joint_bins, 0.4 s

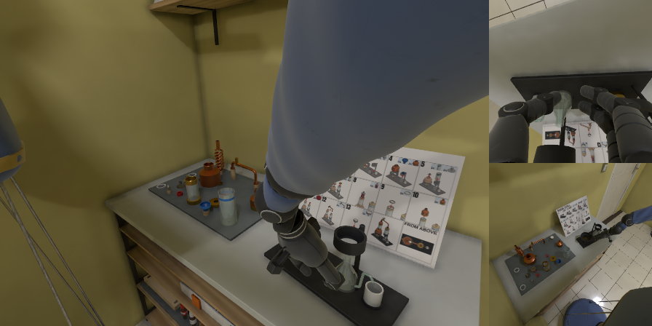R joints 72 86 -117 122 -25 -40 31, 529 -567 75, 44 -13 -89, 29 96 0, 32, tips 0 -28 176, 15 27 178, -15 26 178. Torso joints 839. Base. Camera 102 -747 535, 68 62 -38, 65 -75 -5

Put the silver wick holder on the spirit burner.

132 127 138 151 97 114 153 57 128 127 128 128 130 128 128 130 128 128 128 128 128
